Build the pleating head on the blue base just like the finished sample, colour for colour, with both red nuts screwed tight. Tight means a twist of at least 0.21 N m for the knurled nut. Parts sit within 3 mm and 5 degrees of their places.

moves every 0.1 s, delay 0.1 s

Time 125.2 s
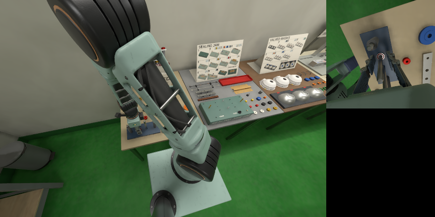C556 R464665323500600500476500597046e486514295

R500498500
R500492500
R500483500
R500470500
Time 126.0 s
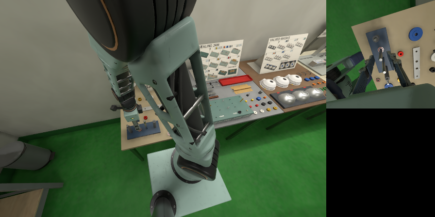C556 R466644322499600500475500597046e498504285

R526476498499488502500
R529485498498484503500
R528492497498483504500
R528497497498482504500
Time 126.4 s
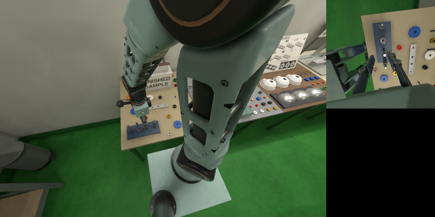C556 R477634322495600498458500591046e516498279

R528501497497482503500
R528504497497482503500
R526507497497483503500
R522507498498486502500
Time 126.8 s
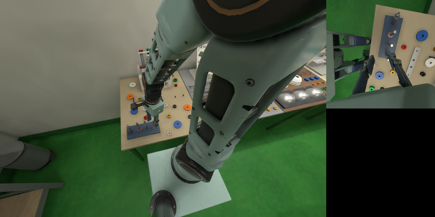C556 R490635320490599492435499576046e523497278

R517508498498488501500
R516509498498488501500
R517510498497487502500
R520513498497485502500
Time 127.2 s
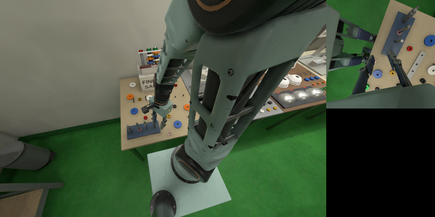C556 R498639320490599487421500562046e522497281

R522516498496483502500
R522518497496483502500
R522519498496483502500
R522520497497486501500
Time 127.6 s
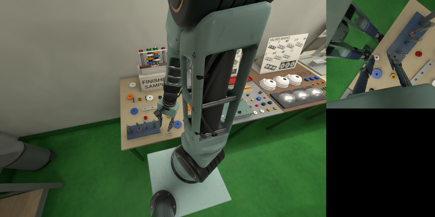C556 R508646319491597479408500540046e518500291

R521520498498490500500
R515517499499494500500
R507512500
R503506500
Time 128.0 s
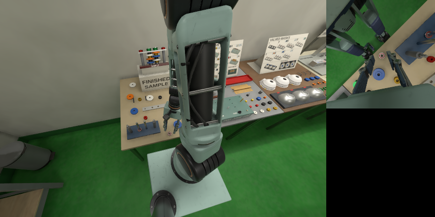C556 R515654318493596474404500528046e515505303

hold
hold
hold
R499506500
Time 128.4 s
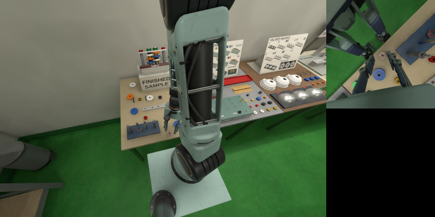C556 R516655318493596475404500528046e515506305

R499512501
R499517502
R498520501
R499519501
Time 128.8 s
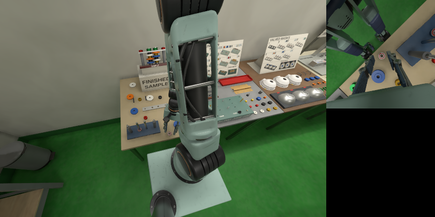C556 R516661319493596474404500528046e513509310

R500515501
R500511500
R500508499
hold
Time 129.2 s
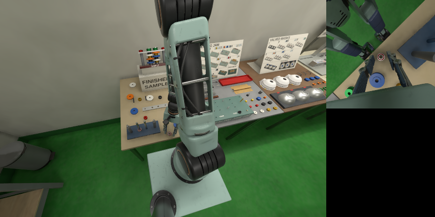C556 R515668319493596475404500527046e513514318

hold
hold
R500500500500500500470
hold
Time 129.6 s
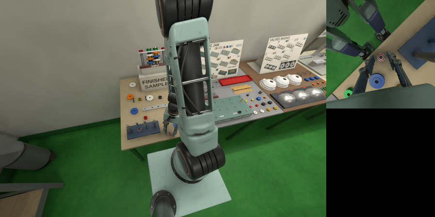C556 R515668319493597475404500528046e513515319

hold
hold
hold
hold
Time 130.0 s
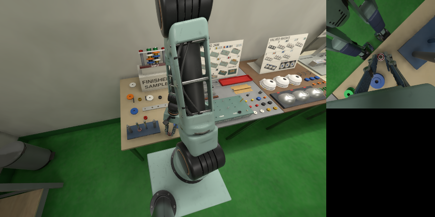C556 R515668319493596475404500528025e513515319

R500495500
R499487501
R496478501500503500500
R491472501500507500500
